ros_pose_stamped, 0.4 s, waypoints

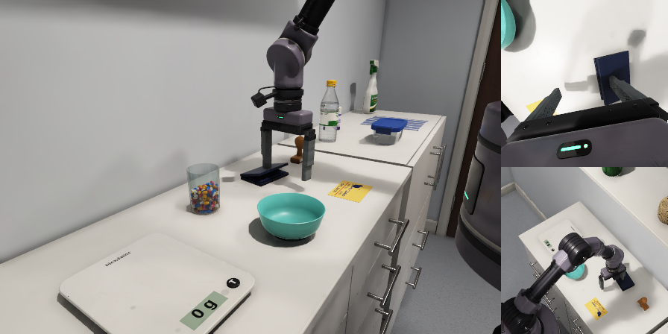R 533 34 42, 0 0 -100, 99 -16 0, 110. Camera 182 671 306, 55 -77 -34, -82 -58 -1
pose: {position: {x: 0.5330, y: 0.0335, z: 0.0416}, orientation: {x: -0.762, y: -0.647, z: 0.000, w: 0.000}}
gripper: {position: 0.1100}

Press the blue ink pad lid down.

pose: {position: {x: 0.5302, y: 0.0340, z: 0.0336}, orientation: {x: -0.763, y: -0.646, z: 0.001, w: -0.001}}
